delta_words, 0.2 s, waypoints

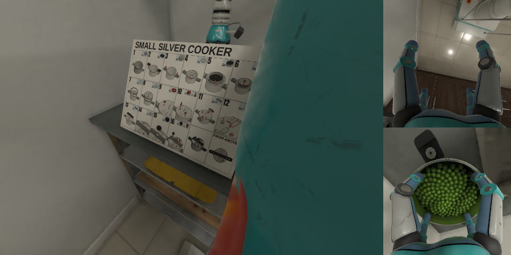R 95 117 557, 0 100 0, -98 0 18, 113, tips 0 -63 124, 63 0 124, 0 63 124, -63 0 124. L -342 134 -232, 0 100 0, 87 0 50, 126, tips 0 73 123, 73 0 123, 0 -73 123, -73 0 123. Base. Head -60 38. Camera 296, 0 62 79, 100 0 0

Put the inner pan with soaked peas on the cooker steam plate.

R right 1 up 1 near 1 tipaway 0 open 14t500491497i519500492m500516494r488500496 L right 0 tipaway 0 B515500500 E501500
